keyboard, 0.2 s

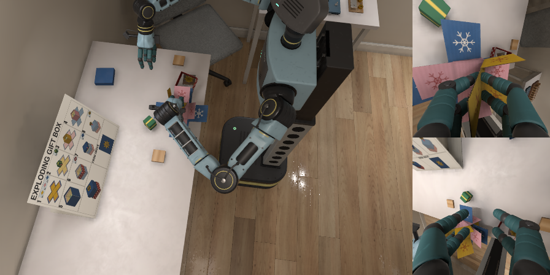R -218 1088 766, -4 91 -42, 9 42 90, 40, tips 19 -28 131, 19 28 131, -19 28 131, -19 -29 131. L -93 1157 598, 11 82 56, 9 -57 82, 0, tips 18 4 128, 19 -6 129, -19 -5 131, -19 5 129. Base. Camera 2118, 2 93 37, 100 -2 0

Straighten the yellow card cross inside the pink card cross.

L> f5
